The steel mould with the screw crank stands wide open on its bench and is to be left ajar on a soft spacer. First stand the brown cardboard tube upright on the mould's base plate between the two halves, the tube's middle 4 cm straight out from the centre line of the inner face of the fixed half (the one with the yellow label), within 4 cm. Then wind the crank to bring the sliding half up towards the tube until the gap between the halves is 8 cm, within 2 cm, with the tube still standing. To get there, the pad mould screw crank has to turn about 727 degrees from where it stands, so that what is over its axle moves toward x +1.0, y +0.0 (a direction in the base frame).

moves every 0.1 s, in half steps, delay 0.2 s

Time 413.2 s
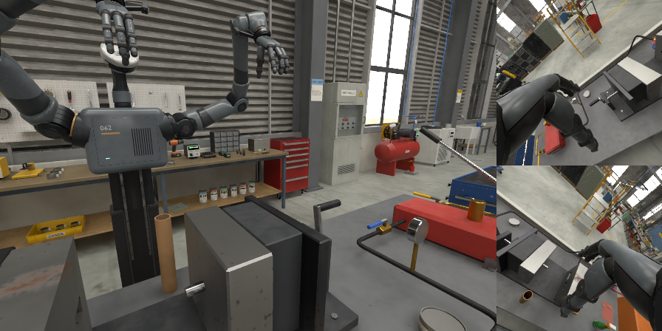C512 R425462408501600500551499414096t517487622i529606624m506607625r482607621e335452403 L518464472500600500450500587096t517513622i529394623m506393625r482393621e486485545

hold
R500504500 L500504500
R500512500e500512500 L500512500e500512500
R500524500e500528500 L500524500e500526500
R500538500e500538500 L500538500e500538500
R500548500e498542498 L500548500e500546502
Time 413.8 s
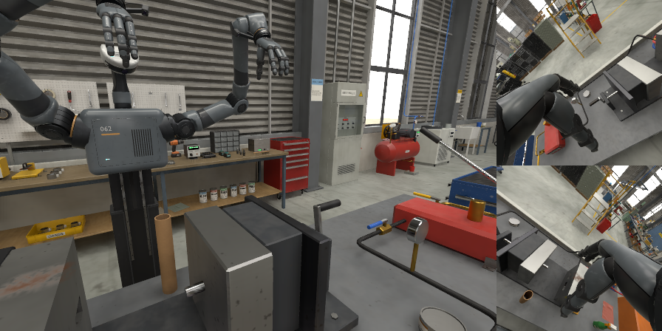C512 R425466408501600500551499414096t517487622i529606624m506607625r482607621e335455403 L518468472500600500450500587096t517513622i529394623m506393625r482393621e486488545

R500550498e498544496 L500550500e500548504
R500544498e498542498 L498544500e500544502
R498540500e500540500 L498540500e500540500
R498540502e500540500 L500540500e500540500
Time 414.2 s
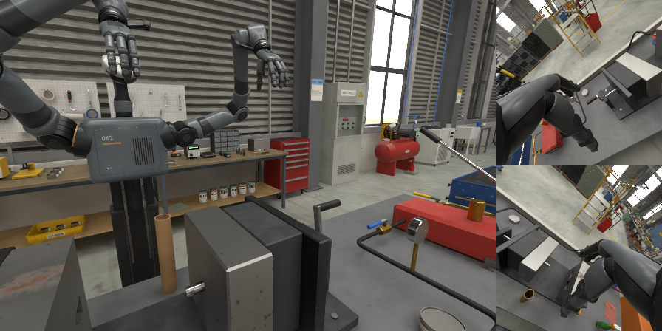C512 R425475407501600500551499414096t517487622i529606624m506607625r482607621e335464403 L518477472500600500450501587096t517513622i529394623m506393625r482393621e486498546

R498538500e500540500 L500538500e500538498
R500538500e500540500 L500538500e500540498
R500540500e500540500 L500540500e500542500
R500540500e500540500 L500540500e500542500
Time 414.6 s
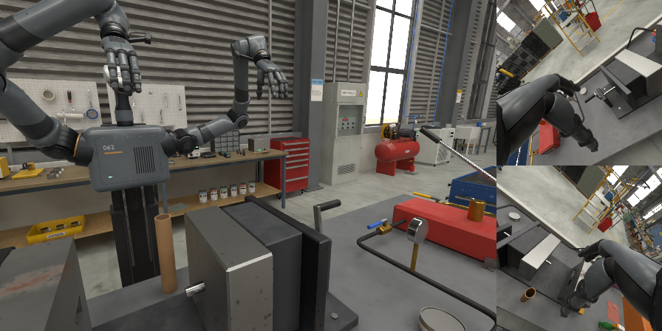C512 R425484408501600500551499414096t517487622i529606624m506607625r482607621e334473403 L518486472500600500450500587096t517513622i529394623m506393625r482393621e486507546

R500540500e500540500 L500540500e500540500
R500538500e500540500 L498538500e500538500
R498538500e500540500 L498538500e500538500
R498538500e500540500 L500538500e500538500
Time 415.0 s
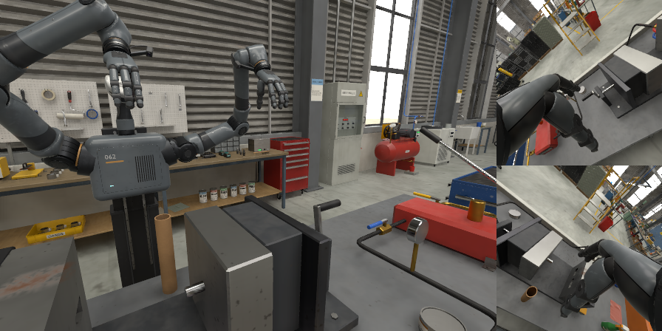C512 R425493408501600500551499414096t517487622i529606624m506607625r482607621e335481403 L518495472500600500450500587096t517513622i529394623m506393625r482393621e486516546

R500538500e500540500 L500538500e500538500
R500534500e502538502 L500534500e500536498
R500524500e503532506 L500524500e497526494
hold
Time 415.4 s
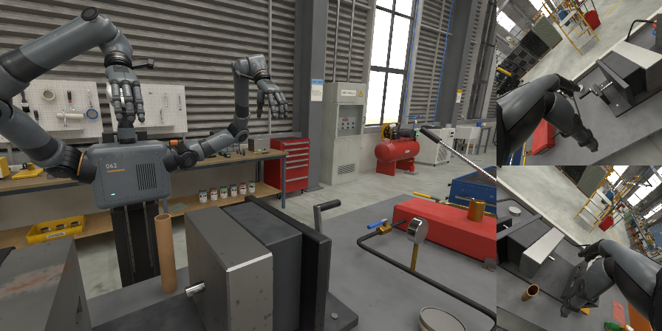C512 R425501407501600500551499414096t517487622i529606624m506607625r482607621e335490403 L518503472500600500450500587096t517513622i529394623m506393625r482393621e486524546

hold
hold
hold
R500502500 L500502500
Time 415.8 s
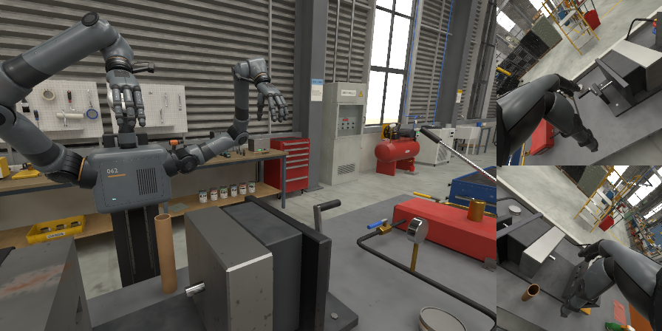C512 R425502408501600500551499414096t517487622i529606624m506607625r482607621e335492404 L518504472500600500450500587096t517513622i529394623m506393625r482393621e485525545

R502506500t500502501i500498501m500498500r500498500
R506538503498492502500t500507502i499493501m500492500r501492500
R513576505495484507500t500511501i499489501m500488500r501488500
R519606506493476509500t500511501i499488500m500488500r501489500
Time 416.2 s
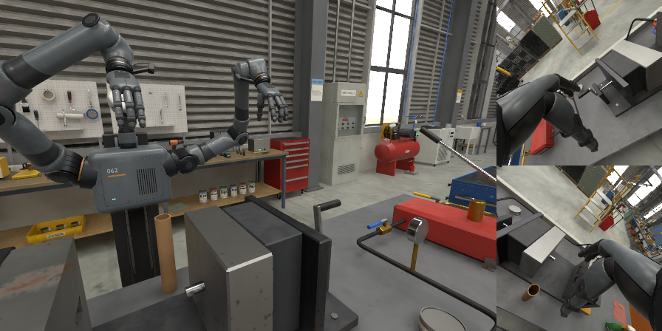C512 R426505408500600499553499415096t517490623i529603624m506604625r482604621e335493402 L518504472500600500450500587096t517513622i529394623m506393625r482393621e485525545

R523624508493472509500t500506501i500498500m500499500r500495500
R525632510491472509500t500514501i500493501m500497500r500495500
R525634512491472509500t500503500i500497500m500496500
R523632512493472511500m500495500e518534476
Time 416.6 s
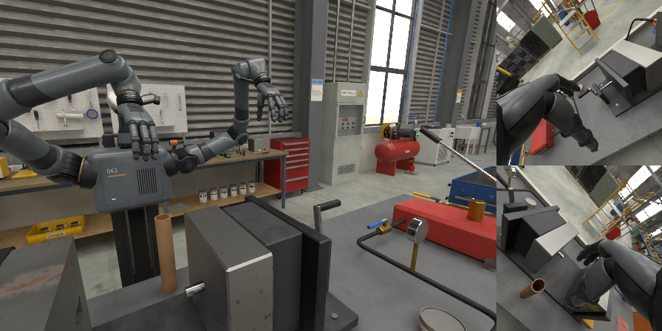C512 R430530409494600492568498426077t517502624i528594625m506596625r483593621e335501396 L518504471500600500450500587096t517513622i529394623m506393625r482393621e485525545

R521628512493472511500t500498499i500501500m500499500e522534480
R519610510493476507500t500514500i500493501m500495500e523532484
R515588507494480505500t500500499i500499500m500499500e519528486
R508550503t500508500i500494500m500496500
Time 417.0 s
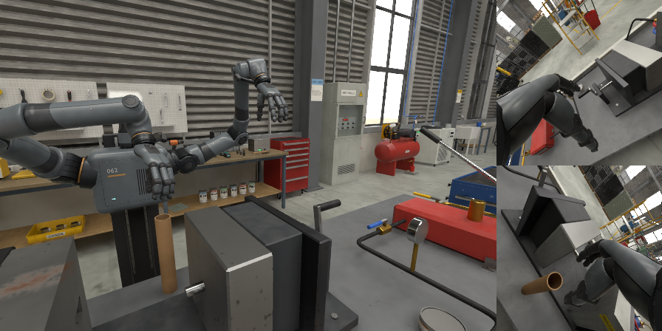C512 R435557411489598484581500441067t517506624i527589625m506591625r483591621e340508392 L518504472500600500450500587096t517513622i529394623m506393625r482393621e485525545

R502516502t500492499i500504499m500501500
R498502500500500500500
hold
R500502500t500503500i500498500m500498500r500498500
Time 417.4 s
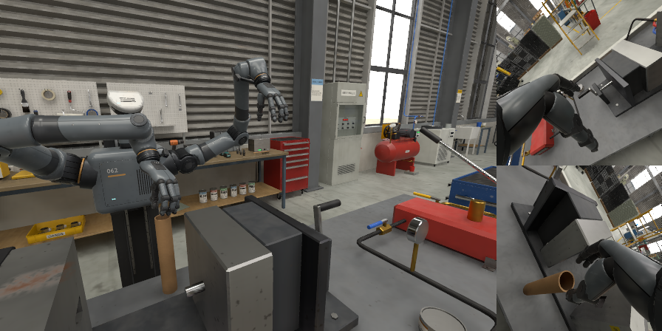C512 R436563412489598483584500445066t517506624i527589625m506589625r483591621e342510391 L518504471500600500450500587096t517513622i529394623m506393625r482393621e485525545

R500518500t500510500i499491500m500492500r501492500
R500538500t500514500i499488500m500488500r501488500
R498552500t500512500i499488500m500488500r501488500
R498556502t500510500i499489500m500488500r501488500
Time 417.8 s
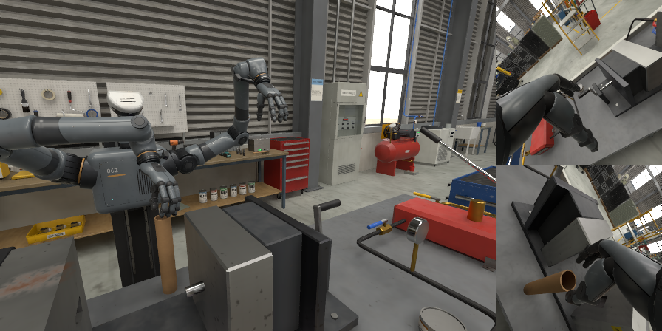C512 R436568412489598483584500445053t517513623i527582625m506583625r484584621e342511390 L518504472500600500450500587096t517513622i529394623m506393625r482393621e485525545

R498554502t500501500i500498500m500499500r501494500
R498544500t501505499i500498499m500501499
R500528500t501507499i500498499
R500512500t501510498i500494499m500497499r500497500
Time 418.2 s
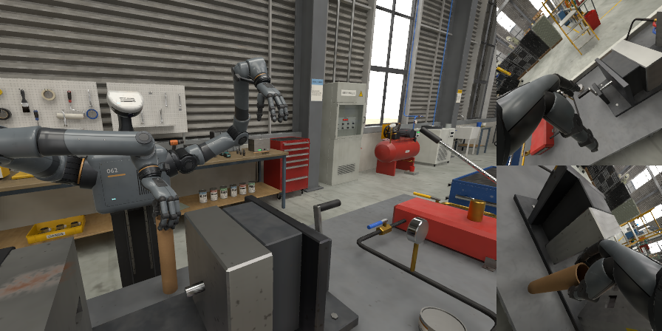C512 R436578412489598483584500445042t516518623i526576625m506576625r485573621e344515388 L518504472500600500450500587096t517513622i529394623m506393625r482393621e485525545

R500504500t501510499i499492500
R498504500t502510499i499492499
Rt502511499i499491499m500497500r500498500
R500502498t502512498m500497500
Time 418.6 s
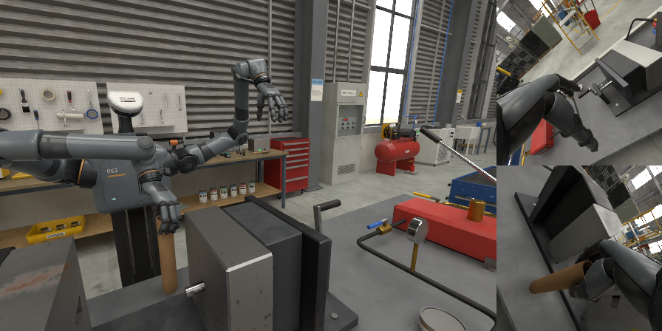C512 R436580412489598483584500445039t516520623i526576625m506575624r485571621e344516388 L518504472500600500450501587096t517513622i529394623m506393625r482393621e485525545

R500482498
R500458498
R502440498
R500440500
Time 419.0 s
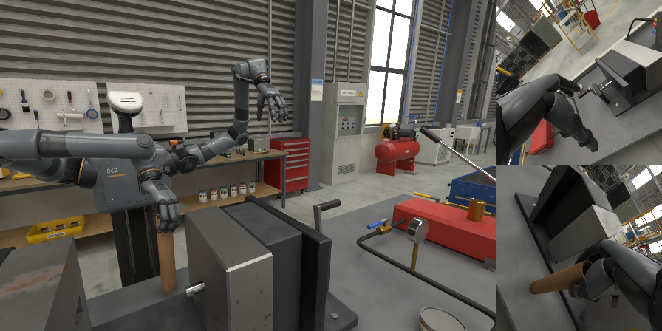C512 R436576412489598483584500445039t516520623i526576625m506575624r485570621e343514389 L518504471500600500450500587096t517513622i529394623m506393625r482393621e485525545

R498458500
hold
R502498500
R502500500
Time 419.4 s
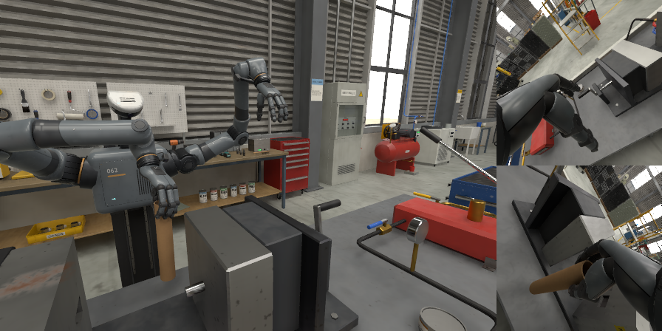C512 R436567412489598483584500445039t516520623i526576625m506575624r485570621e342512390 L518504472500600500450500587096t517513622i529394623m506393625r482393621e485525545

R500500498 L500502500500498502500t500498501i500502501m500502500r500502500
R496498474 L508516499495490511500t500493502i499507501m500508500r501508500
R493500446 L520532498488478523500t500489501i499511501m500512500r501512500
R492500418 L530548495481466534500t500489501i499512500m500512500r501512500
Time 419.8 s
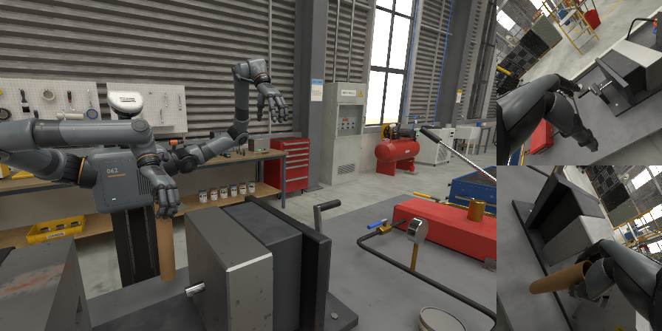C512 R435567408489598483584500445039t516520623i526576625m506575625r485569621e341512389 L519506471495600497446500584093t517509623i529399625m506398625r482398621e486526546

R491502400 L535558493478460542500t500488500i499511500m500512500r501512500
R490502390 L539564492476456546500t500489500i499512500m500512500r501512500
R490500390 L537562493474456547500t500488500i499512500m500512500r501512500
R488500391e472512497 L535562491476456544500t500497500i500501500m500503500r501506500
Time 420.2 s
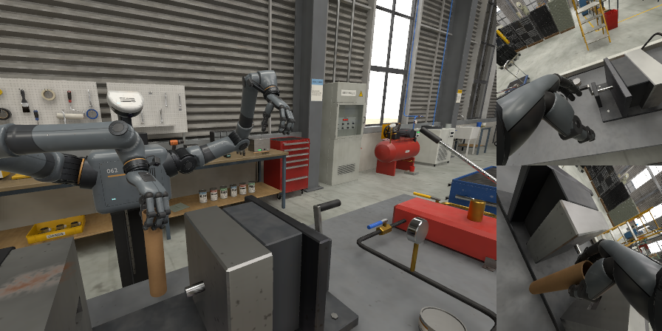C512 R434567390489598483584500445039t516520623i526576625m506575624r485569621e332517387 L525517469471593479427493567067t517496624i527412625m506412625r484412621e487535549

R488500391e478514496 L535562491476456544500t500491500i500504500m500502500r500505500
R488500391 L535562489476456544500t499500500i500502500m500502500r500501500
R488502391 L535562487476456546500t500497500i500505500m500505500r500503500
R490500396 L531556485478460542500t500499500i500501500m500501500
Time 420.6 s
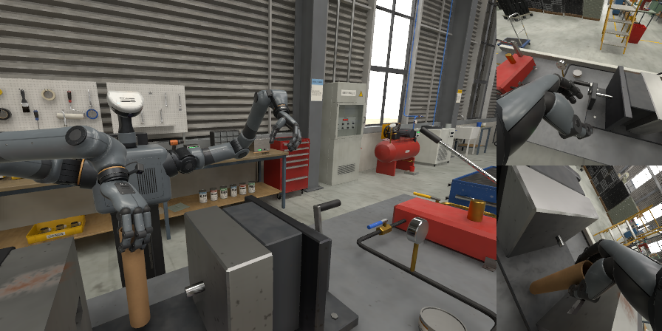C512 R432567363489598483584500445039t516520623i526576625m506575624r485569621e327521386 L533531466453570447413472541052t517488624i527419625m506418625r484419621e486546554

R491500404 L527548487481464536500t501484498i499508499m500504499r500502500e486530521
R493500424 L519536490484472528500t500499500i500502500m500502500e488520517
R493498446 L513524493490482519500t500496500i500504500m500503500e493516509
R495498472498500500500 L508512497495490509500t500505500i500497500m500501500
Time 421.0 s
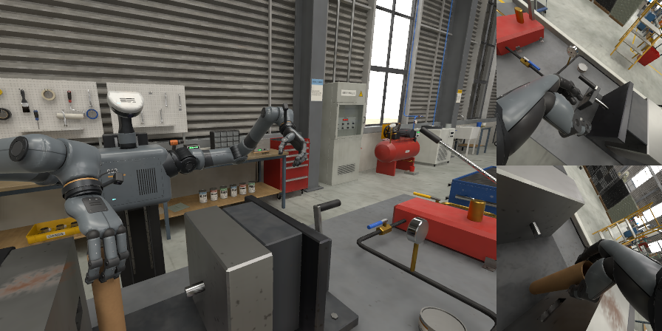C512 R430567346489598483584500445039t516520623i526576625m506575624r485569621e328525384 L538539463452551429414456526040t517479623i526425624m506421624r485421621e483553558

R499500490 L502504500498496502500i500498500
hold
R500498502
hold
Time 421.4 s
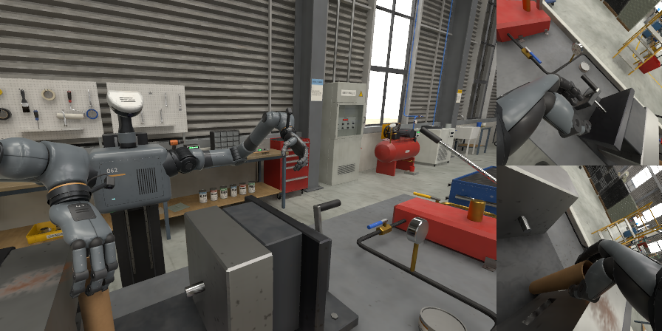C512 R430567342489598483584500445039t516520623i526576625m506575624r485569621e329525384 L539541462453547425415453523045t517484623i526422625m506422624r485421621e483554558

hold
R500512498 L508520499493488513500
R498526496t503512499m500496499 L518544500486474527500
R500528496 L526566500481464538500
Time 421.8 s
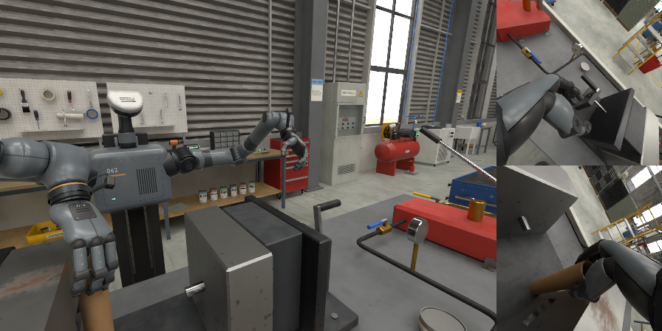C512 R430568341489598482584500445039t516520623i526576625m506575625r485569621e329525384 L539542462454545423416450521045t517484623i526422625m506422624r485421621e482555559

R500520498 L530576499476458544500
R500512500 L530578495474454547500e472540523
Rt501509498i499493499m500498499 L529574491476454548500
Rt501503500i500498500m500499500 L528566481476454548500
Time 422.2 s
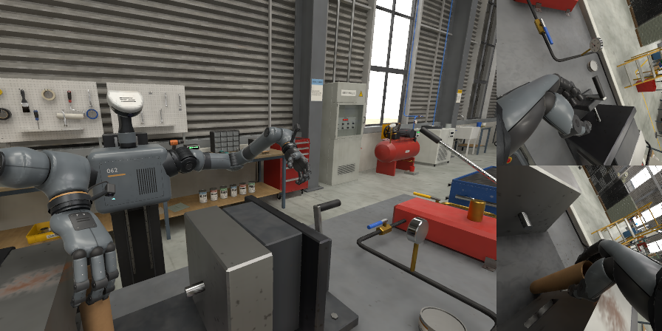C512 R430571341489598482584499445039t517520624i526576625m506574624r485569621e328527384 L546556461470518406431428508045t517484623i526422625m506422624r485421621e477565563

Rt500499500i500501500m500501500r500501500 L527556469476452548500
Ri500502500m500502500r500502500 L527548461476452548500
Rt500499500i500502500m500502500r500503500 L524540458476454546500
Rt501498500i500502500m500503500r500503500 L524530454474454547500
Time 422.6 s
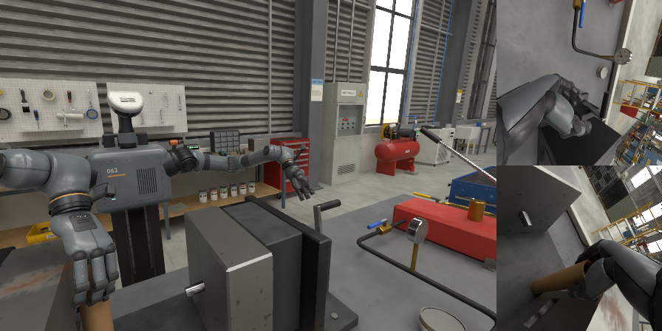C512 R430573341489598482584500445042t517518624i526577625m506575624r485570621e328527383 L553568455502495400459409504045t517484623i526422625m506422624r485421621e475568564

R500496502t501493500i500505500m500505500r499507500 L524522456476454544500e520504476
R500488500t500492500i501507500m500507500r499512500 L523510472483466530500e507590447
R502480500498502500500i500504500 L514506475492482517500e493664402
R504476502498504502500 L505510471495490514500e490640392
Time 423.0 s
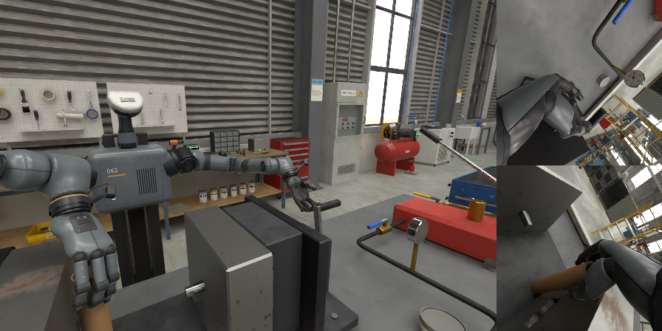C512 R430572341489598482584500445052t518513624i527582625m506581624r485578621e328527384 L559572447534484407485402512045t517484623i526422625m506422624r485421621e478575558

R504476502498504502500 L505508471495492513500e494582410
R502476502500504502500 L508502477495490509500e493558420
R500468504500506502500 L510502473497492508500e494554410
R505444506498510502500 L522498452e504538389
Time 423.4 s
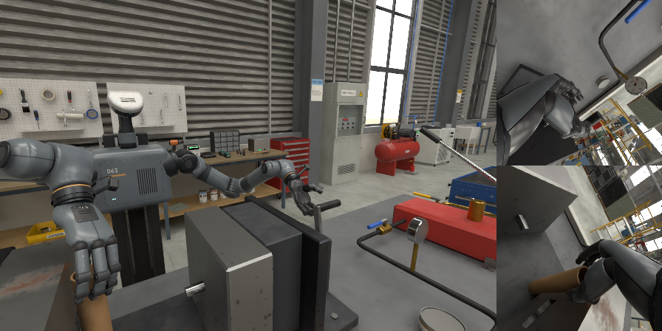C512 R430567341487597482582500443057t517510624i527584625m506583624r484584621e330525384 L561574442542483411493401515045t517484623i526422625m506422624r485421621e476597537

R507420507496514504500 L536492430498498502500t500497500i500503500m500503500r500503500e515516376
R501410514495516507500 L539488422t500495500i500505500m500504500r500505500e517498380
R490410523495520507500 L535488424m500504500r500505500e516486392
R475408536494528505500 L530486437t500496500i500505500m500504500r500505500e512480409
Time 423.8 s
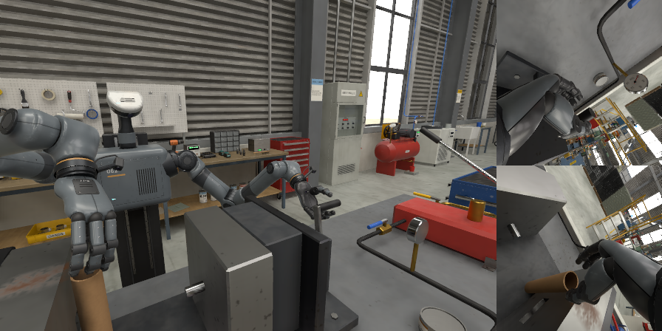C512 R431552343482597481576501436058t517510624i527584625m506584624r484584621e334518387 L568573429544483412495401516041t517482623i526425625m506425624r485424621e478602513

R464410546494532505500 L524486452t500497500i500505500m500504500r500505500e507480429
R464426544496528504500 L512492475t500497500i500505500m500504500r500505500e504488461
R471446535496520502500 Lt500497500i500505500m500504500r500505500
R484472520498512502500 Lt500497500i500505500m500504500r500505500
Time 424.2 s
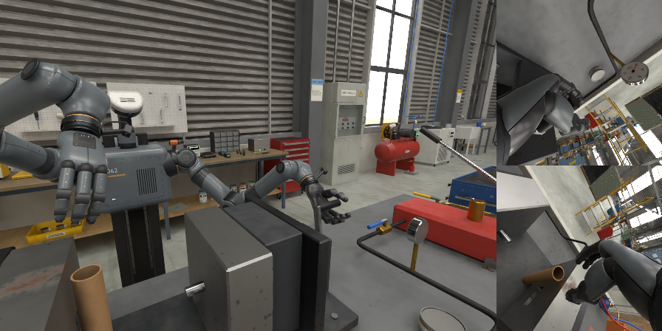C512 R424534352476595482561500421058t517509624i527584625m506584624r484584621e334508392 L572570418544483412495401516031t517478623i526431625m506430624r485430621e480598498

Lt500497500i500505500m500504500r500505500
Lt500497500i500505500m500504500r500505500
Lt499497500i500505500m500504500r500505500
Lt499496500i500505500m500504500r500505500
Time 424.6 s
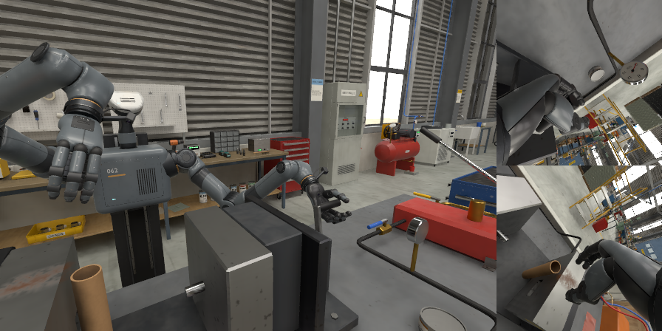C512 R422530354474595482557500418058t517510624i527584625m506584624r484584621e334505393 L573570418545483412495401516023t517475623i525437625m506434624r486436621e480598498

Lt500496500i500505500m500504500r500505500
Lt500496500i500505500m500504500r500506500
R500500500 Lt500496500i500505500m500504500r500506500
Lt500496500i499505500m500504500r501506500
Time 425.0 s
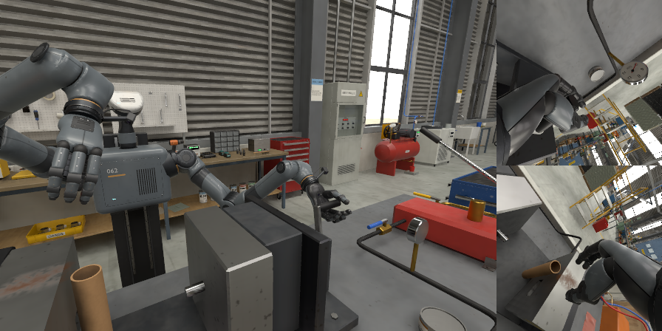C512 R422530354474595482557500418058t517510624i527584625m506584624r484584621e334505393 L573570418545483412495401516013t517470623i524442625m506439624r486442621e480598498

Lt500496500i500505500m500504500
Lt500496500m500504500
Lt500496500m500504500
L502500496t500496500m500505500
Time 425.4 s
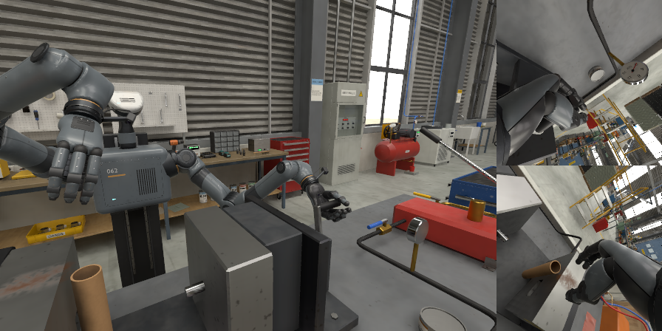C512 R422530354474595483557500418058t517510624i527584625m506584624r484584621e334505393 L573570418545483412495401516003t517466623i524448625m506444624r487448621e480598498

L514498473496500496500t500496500
L529496445489500493500t500496500
L543516420481500490500t500498499i500502499m500500499r500503500
L553548403475502486500t501488496i499508497m500502499r500504500
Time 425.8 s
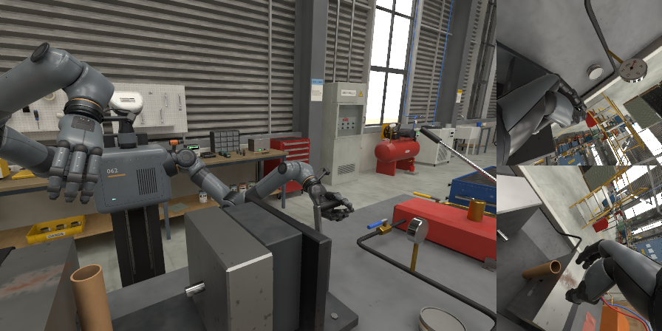C512 R422530354474595482557500418058t517510624i527584625m506584624r484584621e334505393 L576569413544479413492402520000t517462624i524449625m506449624r487448621e481596494

L553596405473502486500t503476490i499514494m500506497
L545634420471500487500t505467484i499518491m500508496
L526640453473500488500m500507496
L505636493481498492500
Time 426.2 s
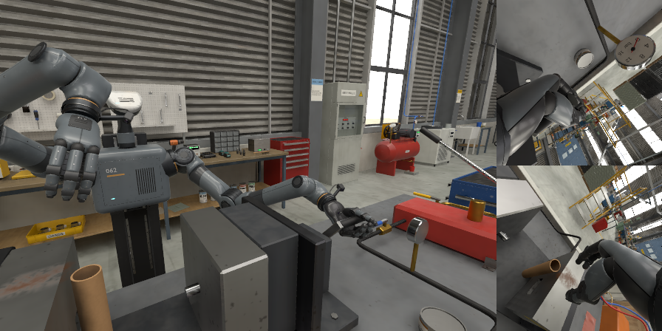C512 R421530354474595483557500418058t517510624i527584625m506584624r484584621e334506393 L585581395539459418482409537000t516459622i524451624m506451623r487452621e481590482

L485630530502498502500i499518491
R496496504 L471626553523498514500t506472485m500507496
R500500500 L459614576543500526500
L449594595555500533500
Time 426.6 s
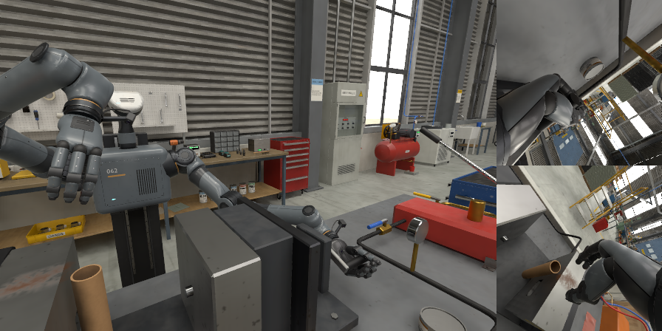C512 R422530354474595482557500418058t517510624i527584625m506584624r484584621e334505393 L583611400542465416485406532000t515458622i524451624m506451623r487452621e478595485

L440554610549498530500e466558590
L434518617534498521500e465552596
L436476612517500510500
L443440604
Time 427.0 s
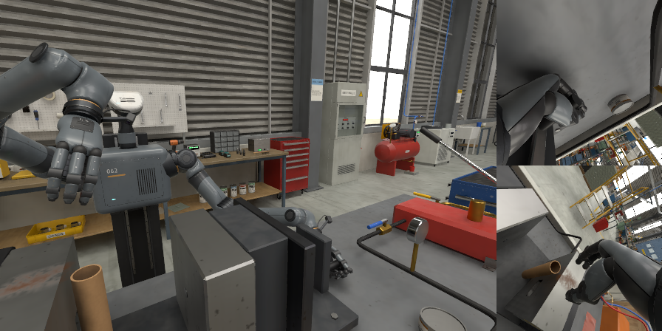C512 R422531354474595483557501418058t517510624i527584625m506584624r484584621e334505393 L572620418545498411503400503000t515458622i524451624m506451623r487452621e471608502

L455402578498500498500i498519490
L469372555493500495500t506472486
L488354521489502491500i498521490
L505354489491502491500i498520490e539472460
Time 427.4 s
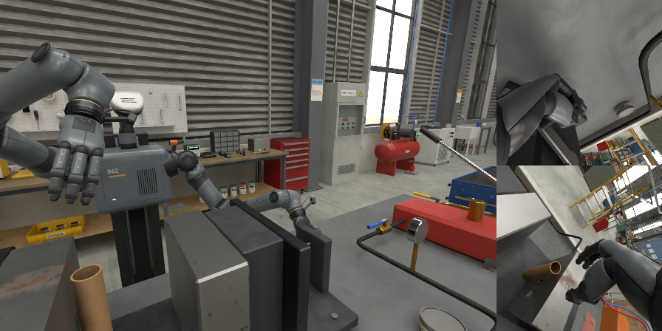C512 R423530354474595483557501418058t517510624i527584625m506584624r484584621e335506393 L563604435546499411504400503000t515456621i524450624m506450623r487452621e466612514

R498502498 L522368456489502491500e542462416
R498502496 L538386428489502491500t506473486m500509496e545450403
L548416407487500491500
L557440396485500489500r500505497
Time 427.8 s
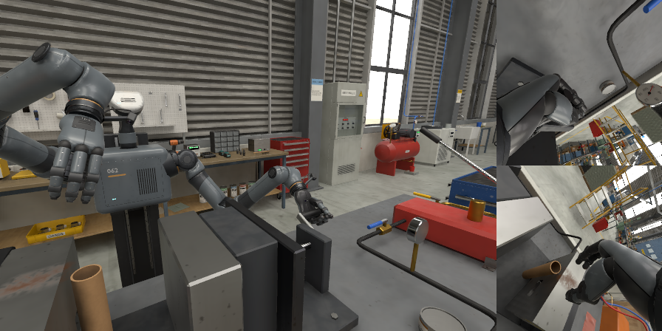C512 R423530354474595483557501418058t517510624i527584625m506584624r484584621e334505393 L567578428544489411498401512000t515456621i524450624m506450623r487452621e474605500

L560484388479500488500i499518490r500501498
L564524386475500486500i498520490r500504498
L558576392473500486500t506472485r500501500
L552624407471500487500r500501500
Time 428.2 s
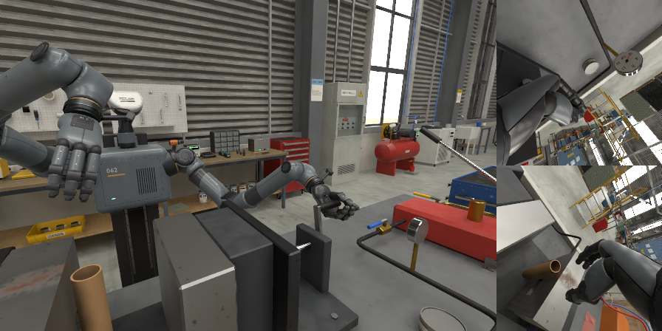C512 R421529355475595482557500418058t517509624i527584625m506584624r484584621e334505393 L579566407542471414488404526000t515456622i524451624m506450624r488455619e480593485

L536652438471500489500r500501500
R512502499 L518644476475498490500
L493638515492498497500
L478632544511498507500
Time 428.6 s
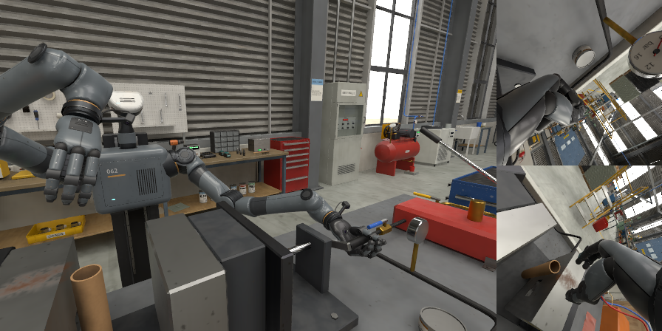C512 R423531353474595483557501418058t517510624i527584625m506584624r484584621e334506393 L587591392538453421480412543000t515456622i524451624m506450624r488457619e480589479

L464624566534500521500
L453612583553500531500
L445580599553498531500e463568576
L438544614545498526500
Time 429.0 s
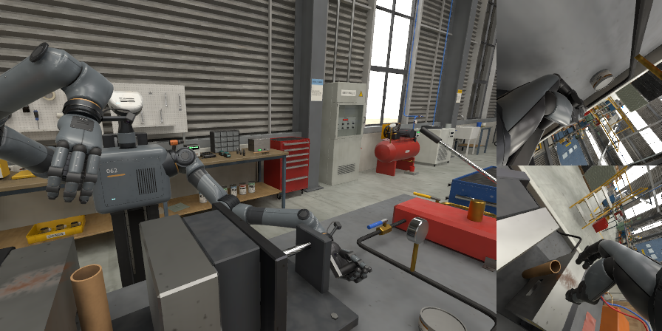C512 R422530354474595483557500418058t517510624i527584625m506584624r484584621e334505393 L580615404543476413491403522000t515456622i524451624m506450624r488457619e474600487

L434502617528500518500
L438464612
L449424595500500500500
L459392576496500496500
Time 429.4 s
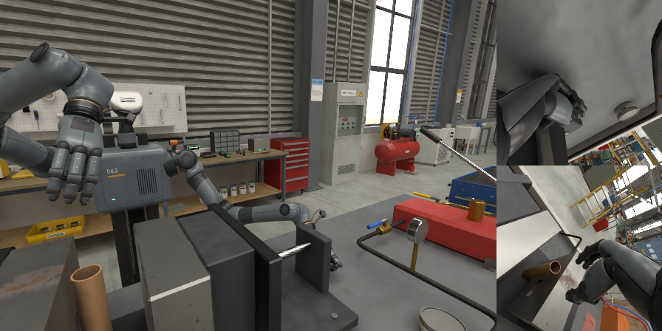C512 R423531354474595483557501418058t517510624i527584625m506584624r484584621e334505393 L568618425545501411505400501000t515456622i524451625m506450624r488457619e466611503

L476366542493500493500i498521490e512494525
L493358511493502493500t506473486e536476503
L512364477491502493500e552462475
R500502498 L527376449489500493500e558452454
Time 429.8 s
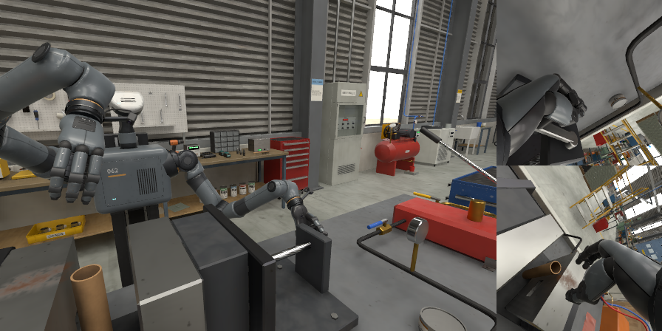C512 R422530354474595482557500418058t517509624i527584625m506584624r484584621e334505393 L563593436546496411502400506000t515455621i524450625m506450624r488457619e467611508

R498502498 L541402422487500493500t505481490i499511495m500504497r500495501e555446441
L551424405487500491500t503501499i500495500m500491500r499487502e546440433
L548456409487500489500t502520502i502481501m500480501r498475503
R498500498 L541490420487500491500t501525503i502478500m500482501r498476501
